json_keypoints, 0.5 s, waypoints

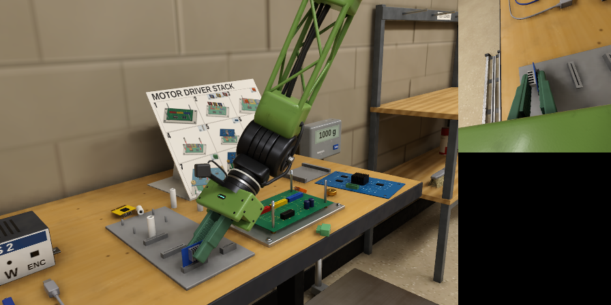R 950 362 825, 32 69 -64, 91 -42 0, 14. Base. Camera 649 840 1157, 41 -88 -26, -91 -41 -5
{"arm": {"points": [911.0, 279.0, 902.4, 934.2, 369.5, 825.1, 965.4, 354.9, 825.1]}, "base": [0.0, 0.0, 0.000]}

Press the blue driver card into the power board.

{"arm": {"points": [910.8, 279.1, 907.4, 940.4, 366.6, 830.1, 959.2, 357.8, 830.1]}, "base": [0.3, 0.6, 0.000]}
